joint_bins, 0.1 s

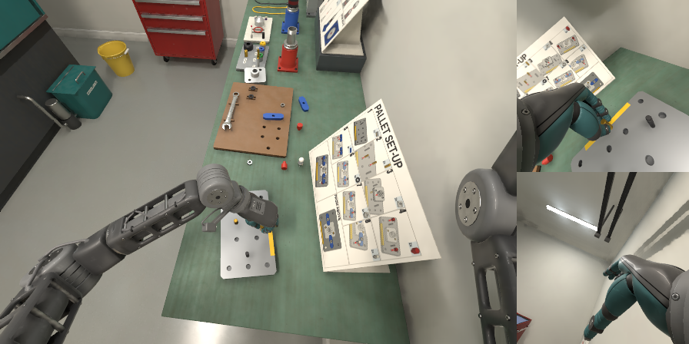R joints 86 12 -16 97 16 -72 24, 604 -151 1692, 90 23 -37, 38 -1 92, 96, tips 15 -12 123, 21 106 124, 4 106 125, -13 107 122. L joints 36 33 -52 112 70 -74 -35, 401 17 982, 0 0 -100, 6 100 0, 4, tips 15 -36 124, 24 -55 126, 7 -55 125, -10 -41 57. Torso joints 450. Base. Head 6 60. Camera 226 7 1597, 49 5 -87, 11 -99 0

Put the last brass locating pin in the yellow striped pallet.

128 128 128 128 128 128 128 255 128 128 128 128 128 128 128 128 128 128 128 128 124 131 127 129 127 131 126 0 128 128 128 128 128 128 128 128 128 128 128 128 128 128 128 128 128 128
